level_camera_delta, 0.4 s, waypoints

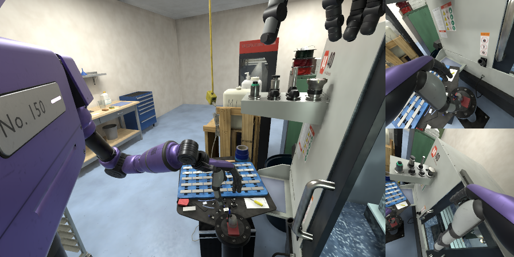R 241 -38 404, 0 100 0, 93 0 36, 168, tips 26 -18 216, 37 182 218, 7 183 219, -22 184 213, -49 181 180. L 139 650 703, 19 97 -18, -74 2 -68, 100, tips 26 -19 218, 42 -145 219, 11 -145 219, -17 -70 115, -37 -68 104. Camera 911, -3 37 93, 100 7 0

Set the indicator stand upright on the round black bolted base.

R499499501500500500500 L477486478500501503499i500500500m500500500r500500500l500500500
